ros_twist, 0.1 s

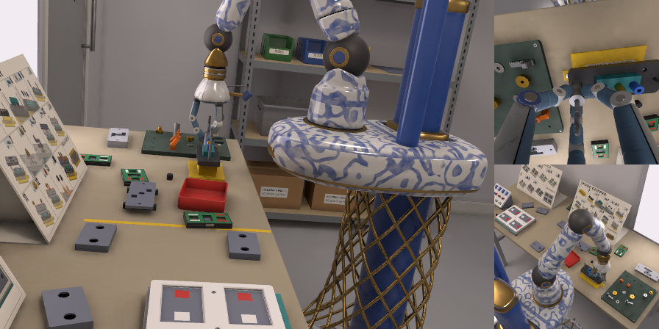R 353 -140 75, 0 0 -100, 66 75 0, 15, tips 0 -15 146, 13 8 146, -14 7 146. Base. Camera 570 1261 426, -22 -93 -29, -97 20 12

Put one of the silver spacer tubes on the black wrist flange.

twist: {linear: {x: 0.000, y: 0.000, z: 0.000}, angular: {x: 0.00, y: 0.00, z: 0.00}}
gripper: {position: 0.018}
thumb: {thumb_x: 0.000, thumb_y: -0.049, thumb_z: 0.016}
index: {index_x: 0.060, index_y: 0.034, index_z: 0.021}
middle: {middle_x: -0.060, middle_y: 0.032, middle_z: 0.021}
cmd_vel: {linear: {x: 0.000, y: 0.000}, angular: {z: 0.00}}
